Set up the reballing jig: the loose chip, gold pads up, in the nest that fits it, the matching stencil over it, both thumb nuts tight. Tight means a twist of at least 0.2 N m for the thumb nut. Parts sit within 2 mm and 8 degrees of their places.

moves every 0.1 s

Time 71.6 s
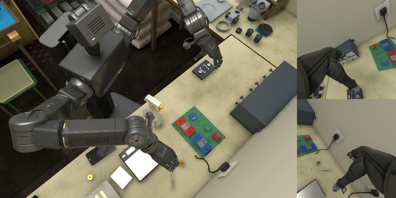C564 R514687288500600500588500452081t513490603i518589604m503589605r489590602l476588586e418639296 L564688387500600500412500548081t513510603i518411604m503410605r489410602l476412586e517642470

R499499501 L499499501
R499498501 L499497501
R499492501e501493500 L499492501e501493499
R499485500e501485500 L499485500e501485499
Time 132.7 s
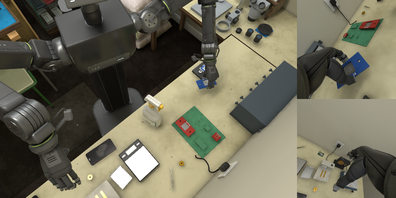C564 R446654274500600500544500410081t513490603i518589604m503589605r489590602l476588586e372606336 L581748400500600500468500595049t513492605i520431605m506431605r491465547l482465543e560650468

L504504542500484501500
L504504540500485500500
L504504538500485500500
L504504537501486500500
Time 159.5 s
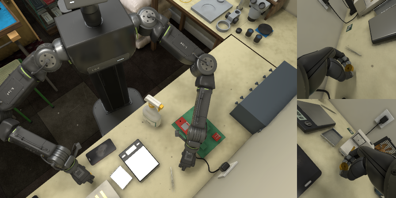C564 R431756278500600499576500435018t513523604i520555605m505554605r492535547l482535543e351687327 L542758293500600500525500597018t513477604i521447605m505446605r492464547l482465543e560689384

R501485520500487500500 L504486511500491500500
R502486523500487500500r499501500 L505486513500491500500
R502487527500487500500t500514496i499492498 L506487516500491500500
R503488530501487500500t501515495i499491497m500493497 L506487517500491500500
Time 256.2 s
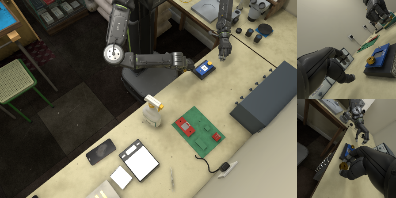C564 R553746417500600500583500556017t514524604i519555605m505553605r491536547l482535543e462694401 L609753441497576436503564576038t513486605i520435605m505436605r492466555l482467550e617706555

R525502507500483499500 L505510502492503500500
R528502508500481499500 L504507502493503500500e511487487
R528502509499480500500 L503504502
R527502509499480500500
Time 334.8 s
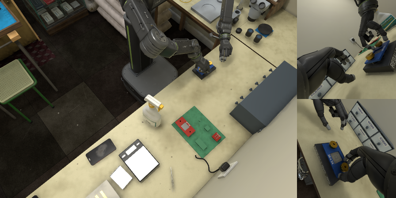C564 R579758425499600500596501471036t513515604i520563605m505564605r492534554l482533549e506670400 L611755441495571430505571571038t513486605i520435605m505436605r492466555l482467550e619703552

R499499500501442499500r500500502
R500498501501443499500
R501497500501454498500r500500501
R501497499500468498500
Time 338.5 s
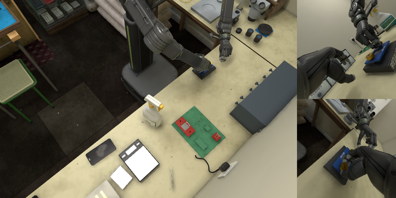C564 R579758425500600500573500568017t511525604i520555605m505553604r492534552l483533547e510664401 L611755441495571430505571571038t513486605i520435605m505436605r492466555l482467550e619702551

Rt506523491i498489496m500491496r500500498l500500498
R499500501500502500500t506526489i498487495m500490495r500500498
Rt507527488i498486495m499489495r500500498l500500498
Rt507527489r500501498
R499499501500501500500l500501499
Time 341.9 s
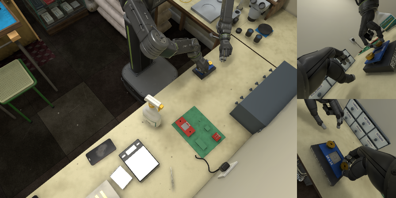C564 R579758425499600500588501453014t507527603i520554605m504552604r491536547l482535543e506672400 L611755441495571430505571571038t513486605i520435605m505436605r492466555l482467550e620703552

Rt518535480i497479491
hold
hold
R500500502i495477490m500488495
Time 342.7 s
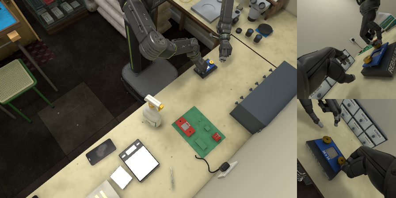C564 R577759424499600500585501447000t518537600i514547603m504540599r491536547l482535543e506673400 L610755441495571430505570571038t513486605i520435605m505436605r492466555l482467550e620703552

R504498504500512500500t500525486i503486495m500495498
R503498503500514500500t495517490
R503499502500516500500t495518489i500490496m500495498
R502499502499516500500t495521487i499489495m500497499
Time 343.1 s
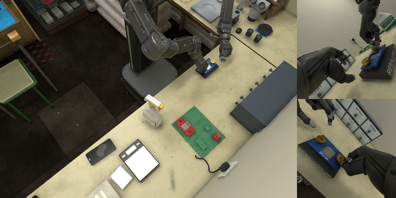C564 R578758424499600500574501432000t524542599i519541602m504535597r491536547l482535543e507675401 L611755441495571430505571571038t513486605i520435605m505436605r492466555l482467550e620703552

R502499502499515500500
R502499502500511500500t489488506i501504504m501508508r500498508l501498508
R502500500500508500500i504505504m501508509
Ri504503503
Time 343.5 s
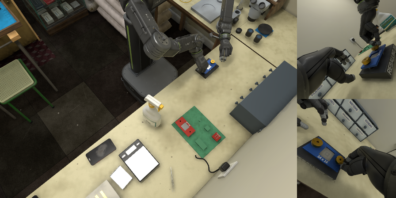C564 R579758425499600500564501423000t517534604i519546605m505541604r491534554l483533549e510678403 L611755441495571430505571571038t513486605i520435605m505436605r492466555l482467550e620703552

Ri502496500l500500502
Rt500515494i499493497m499494496r501500500l500500499
Rt503530485i497487493m499487491r500500497l500500498
R500499502t505537477i495483490m498483488
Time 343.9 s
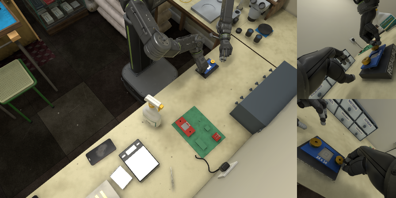C564 R579758424499600500564501423000t513540602i520543605m504537602r492534554l482533549e510678403 L611755441495571430505571571038t513486605i520435605m505436605r492466555l482467550e620703552

R500499502500500499500t505531480m499486490l501500498e503497501
R500498501t505525483m499491494r500500498l501500498
R500497500t504518487i495485492m499494496r500500498
R499497499500500500500r500500498l500500498
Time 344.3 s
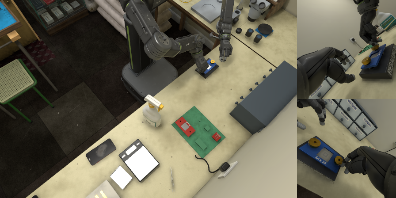C564 R579758424500600500563500423000t514551597i520541603m504530598r491534551l483533547e510677403 L611755441495571430505571571038t513486605i520435605m505436605r492466555l482467550e620703552

R499496499r500500498l500500498
Rr500500498
R499498499r500501498l500500498
Rr500501498l500501498
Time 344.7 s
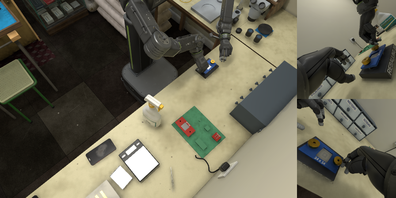C564 R579757423499600500563500422000t514551597i520540603m504530598r492534549l482533544e510677402 L611755441495571430505571571038t513486605i520435605m505436605r492466555l482467550e620703552

hold
hold
R501500500500498500500t503515489i496487493m500497498r500501499
R502500499500495500500t502504496i498494497m501505502r500500501l500500501
R504499499500493500500t500481506i501509501m501519506l500499504
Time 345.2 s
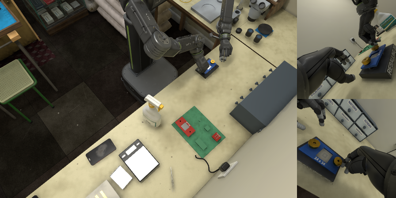C564 R579758423499600500566500425000t514551597i520541603m504531598r492535548l482534544e510676402 L611755441495571430505571571038t513486605i520435605m505436605r492466555l482467550e620703552

R504499500500491500500t499464508i502521502m502534507r500499504
R505499502500490499500m502529507r500499504
R506500503500489499500t499466507m501527507
R506500504500487500500i501518502m500516503l500500501
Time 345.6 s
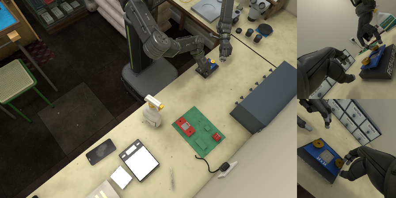C564 R581758424500600500574500433030t513518605i521560605m506561605r492534552l482533547e509676402 L611755441495571430505571571038t513486605i520435605m505436605r492466555l482467550e620703552

R505500504500484500500t500492500i499507500r500500502l500500501
R503499504500482500500m500503500l500500501e498492498
R502499504500481500500r500500502l500500501
R502500504500482500500r500500502l500500501
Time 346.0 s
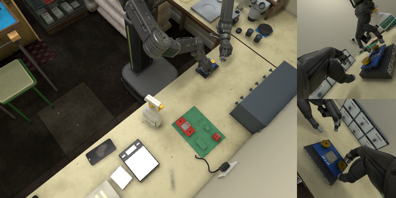C564 R583758425499600500587500451039t513513604i520565605m505565605r492534554l482533549e509673402 L611755441495571430505571571038t513486605i520435605m505436605r492466555l482467550e620702552

R502501505500482500500l501500501
R502500505501484499500l501500501
R501499505501485499500e501492499
R501499504500487500500l500500501
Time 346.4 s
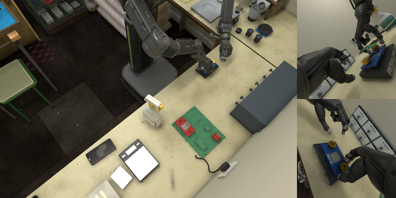C564 R584758427500600500595500469039t513513604i520565605m505565605r492534555l483533550e508672401 L611755441495571430505571571038t513486605i520435605m505436605r492466555l482467550e620702552

R501499504500489500500
R501499502500493500500
hold
R499500500
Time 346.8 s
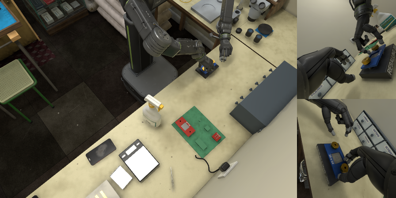C564 R585758427500600500597500477039t513513604i520565605m505565605r492534555l482533550e509670401 L611755441495571430505571571038t513486605i520435605m505436605r492466555l482467550e620703552

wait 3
Rt500503500i500497500m500498500
Rt500505500i500495500m500496500
hold
Rt500504500i500495500m500496500
Rt500504500i500495500m500496500
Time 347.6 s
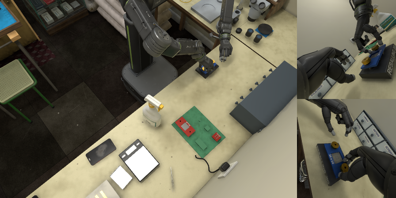C564 R585758427500600500597500476030t513518604i520560605m505561605r492534555l482533550e509670401 L611755441495571430505571571038t513486605i520435605m505436605r492466555l482467550e620703552

Rt500504500m500496500
Rt500504500i500495500m500496500
Rt500504500i500495500m500496500
Rt500499500i500495500m500496500
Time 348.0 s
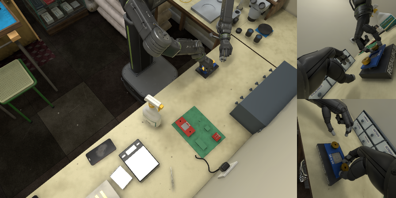C564 R585758427500600500597500476022t513521605i520555605m505556605r492534555l482533550e509670401 L611755441495571430505571571038t513486605i520435605m505436605r492466555l482467550e620703552

Ri500495500m500496500
Rt500501500i500499500m500500501
Rt501516496i499494498m500495498r500500499l500500499
R499499501t502528490i498488495m499489495r500500497l500500498
R499499501500501500500t503534485i497484493m499485492l501500498
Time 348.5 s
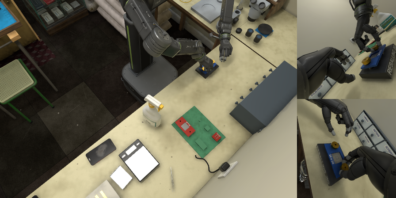C564 R585758427500600500597500476017t513523604i520552605m505554605r492534555l482533549e509670401 L611755441495571430505571571038t513486605i520435605m505436605r492466555l482467550e620703552

R500499501500503500500i497484493l501500498
R499499500500507500500t503532485i497483493m499484492r500500498l501500498
R499499500500511500500t503533485r500500498
R499500500500515500500t504536482i496482493m500482492r500500498l500500498
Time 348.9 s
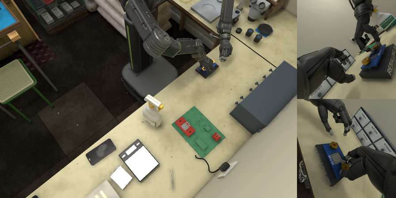C564 R585758428499600500595501467015t512524604i523549604m503553604r492534551l483533547e509671401 L611755441495571430505571571038t513486605i520435605m505436605r492466555l482467550e620703552

R499500500500517500500t504536481m501482491r500500498l500500498
R499500499500519500500i494485493r500500498
R499500500500519500500t506537481r500500498l500500498
R499500501499518500500
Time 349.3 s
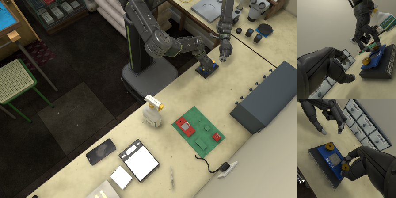C564 R585758428499600501585501447015t509524604i520549605m510554605r492534549l482533545e511675402 L611755441495571430505571571038t513486605i520435605m505436605r492466555l482467550e620703552

R499500500499515500500e508505505
R499501499499511500500t512537481m495480490r500501499l500501499
R499500498500507500500
R499500498500504500500
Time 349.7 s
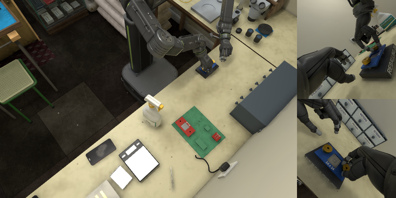C564 R585758428499600500578501437013t507524604i520548604m499553605r492534548l482534543e513676404 L611755441495571430505571571038t513486605i520435605m505436605r492466555l482467550e620703552

Rt515537480m503481490r499501499l500501499
hold
hold
R499500498500502500500
R499500497500505500500
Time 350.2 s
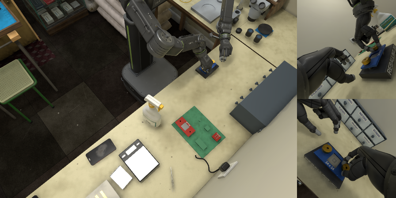C564 R585758428499600500577501436013t507525604i520548604m499552604r491535547l482535543e513676404 L611755441495571430505571571038t513486605i520435605m505436605r492466555l482467550e620703552

R499500497500509500500
R499500497500512500500
R498500497499514499500
R498500497499515499500t515537480i497484493r500501499l500501500
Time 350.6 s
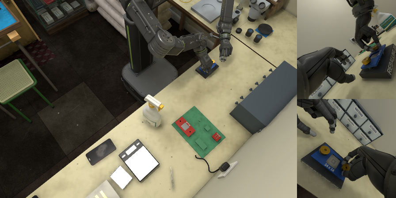C564 R585758428500600500568500426013t506525603i520548604m499553604r491535547l482535543e514678405 L611755441495571430505571571038t513486605i520435605m505436605r492466555l482467550e620703552

R498500497500513500500
R498500497500509500500
R500500498500505500500t516536480i492484491m505483491
hold
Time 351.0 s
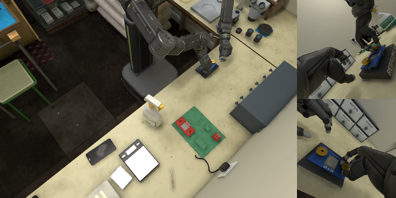C564 R585758427500600500560500420011t507526603i523547604m499552604r491536547l481535543e515680406 L611755441495571430505571571038t513486605i520435605m505436605r492466555l482467550e620703552

Rt516536480i491482490m505482491
R499500498i494482490
hold
R499500498500501500500
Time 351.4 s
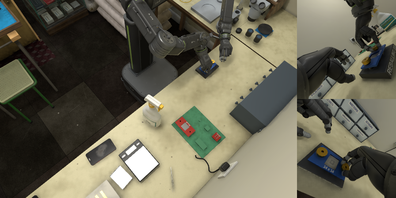C564 R585758427500600500560500420013t507525603i522548604m503553605r491536547l481535543e515680406 L611755441495571430505571571038t513486605i520435605m505436605r492466555l482467550e620703552

R500500498500503500500t518537480i494481490e504498502
R500500498500505500500
R500500498500510500500t519537479
R499500498500514500500
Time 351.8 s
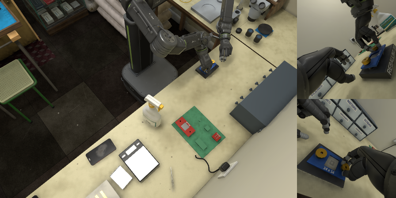C564 R585758427500600500554500416013t507525603i522548604m503554605r491536547l481535543e517680407 L611755441495571430505571571038t513486605i520435605m505436605r492466555l482467550e620703552

R499500498500517500500e512500509
R500500498500517500500e515495510
R500500498500514500500e515492509
R499500498500511500500
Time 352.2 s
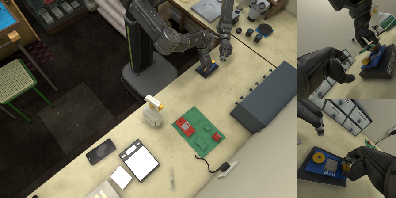C564 R585758427500600500539500408013t505525603i521547604m503555605r491536547l481535543e521679410 L611755441495571430505571571038t513486605i520435605m505436605r492466555l482467550e620703551

hold
Ri495483491m501479488
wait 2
Rt513520493i497491496m500488495
Rt501500500i500499500m499499500
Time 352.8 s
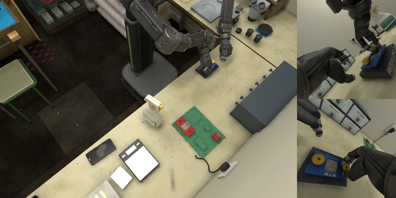C564 R585758427500600500536500407013t504526603i521547604m504555605r491536547l481535543e522678410 L611755441495571430505571571038t513486605i520435605m505436605r492466555l482467550e620703552

Rt500499500i500501500m499500500
Rt501498500i500502500m500501500
Rt502499500i500503500m500502500
Rt502498500i500504500m500503500
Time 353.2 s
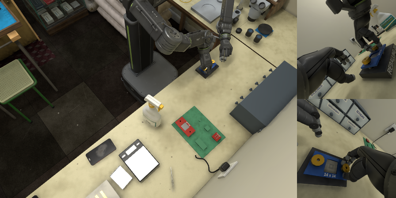C564 R585758427500600500535500406017t503522603i522548604m504557605r491536547l481535543e522678410 L611755441495571430505571571038t513486605i520435605m505436605r492466555l482467550e620703552

Rt506492501i501512501m500508500r500499503l500499503
Rt509487501i499519500m501513500
Rt508489501i498517500m501509500r500498506l500499503
Rt505495500i497509500m501504500r500499503l501499504
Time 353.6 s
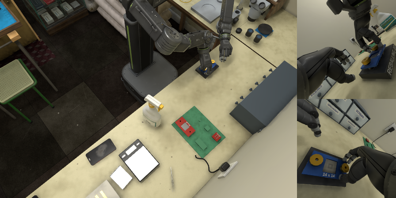C564 R585758427499600500535501406042t511512604i522565605m504568605r491535550l481534545e522678410 L611755441495571430505571571038t513486605i520435605m505436605r492466555l482467550e620703552

Ri498501501m501499500
Rt500502501r500500502l500500502
Rt500501501l500500501
Rl500500501
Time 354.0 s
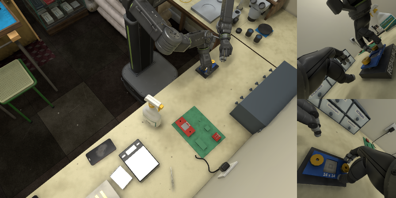C564 R585758427499600500535501406043t512512605i520567606m505567605r491534553l482534548e522678410 L611755441495571430505571571038t513486605i520435605m505436605r492466555l482467550e620703552

Rr500500502
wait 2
R499496500r500500501e504492501 L499497501
R499493499 L499494502501499500500e502496502
R499489500e506483501 L500490504502498499500
